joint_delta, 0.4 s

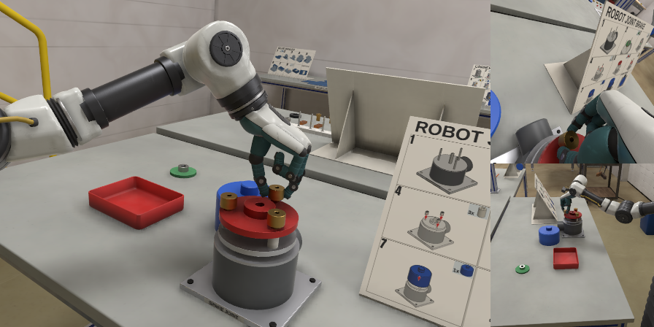R joints 54 37 57 7 -80 28, 565 -620 152, 0 1 -100, 63 -77 -1, 9, tips 17 30 124, 15 63 125, 6 44 64, -9 41 57, -21 40 52. Torso joints 335. Base. Camera 79 -900 387, 77 54 -33, 60 -80 8

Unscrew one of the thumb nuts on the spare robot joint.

R475541532638526347491t499510497i502490497m500501499r499501499l500502499 B500500500
